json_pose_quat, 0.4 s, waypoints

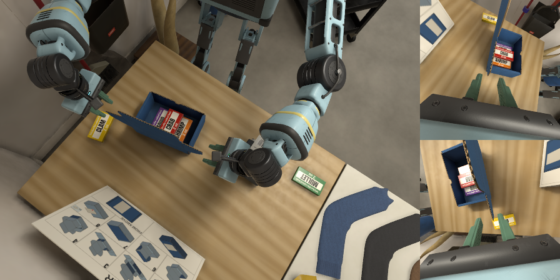R 623 -171 1020, -10 21 -97, 99 -1 -10, 34. L 621 170 991, -8 -64 -76, -100 1 10, 35. Base. Camera 803 209 1766, -27 -7 -96, -39 92 4
{"right": {"position": [0.623, -0.171, 1.020], "rotation": [0.109, -0.709, -0.696, -0.038], "gripper": 0.034}, "left": {"position": [0.621, 0.170, 0.991], "rotation": [0.274, 0.673, -0.655, 0.209], "gripper": 0.035}, "base": [0.000, 0.000, 0.000]}

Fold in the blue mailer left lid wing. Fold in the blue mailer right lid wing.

{"right": {"position": [0.621, -0.161, 0.977], "rotation": [0.106, -0.707, -0.698, -0.040]}, "left": {"position": [0.619, 0.137, 0.951], "rotation": [0.272, 0.674, -0.654, 0.209]}}
